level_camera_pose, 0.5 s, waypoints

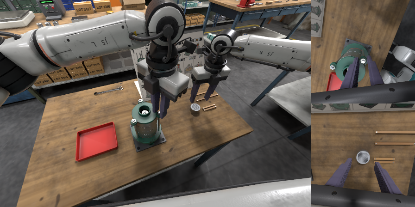R 208 418 377, 0 100 0, 98 0 21, 64. L 13 325 234, 0 100 0, 71 0 -70, 22. Base. Head -7 50. Camera 513, 0 77 64, 100 0 0
R552605344500600500598500521064 L503581309500600500571500430022 B500500500 E500500

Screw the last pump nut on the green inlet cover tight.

L503581309500600500596500527022
